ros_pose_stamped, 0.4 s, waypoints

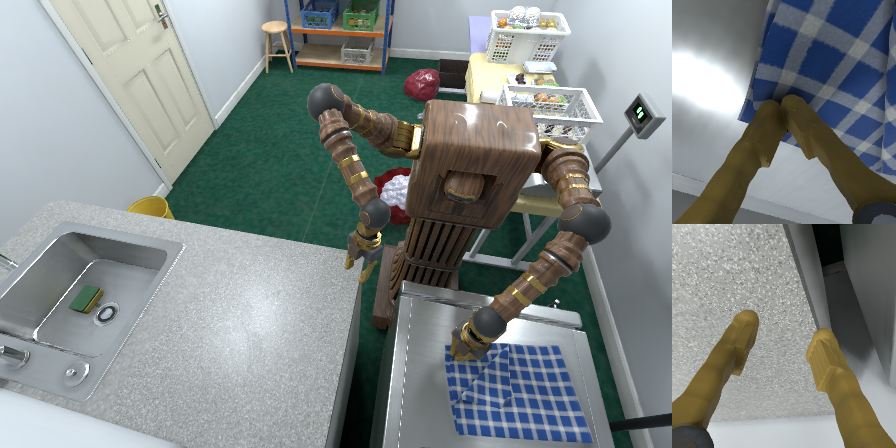R 469 -283 1043, 21 -15 -97, 57 82 0, 40. L 577 31 869, 10 -8 -99, 63 78 0, 0. Camera 876 -213 1796, -58 -17 -79, -23 97 -4
right_pose: {position: {x: 0.4687, y: -0.2832, z: 1.0431}, orientation: {x: 0.297, y: 0.946, z: -0.041, w: 0.125}}
right_gripper: {position: 0.0397}
left_pose: {position: {x: 0.5767, y: 0.0312, z: 0.8692}, orientation: {x: 0.331, y: 0.941, z: -0.020, w: 0.060}}
left_gripper: {position: 0.0000}

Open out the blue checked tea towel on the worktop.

left_pose: {position: {x: 0.5768, y: 0.0321, z: 0.8739}, orientation: {x: 0.336, y: 0.940, z: -0.017, w: 0.058}}
left_gripper: {position: 0.0016}
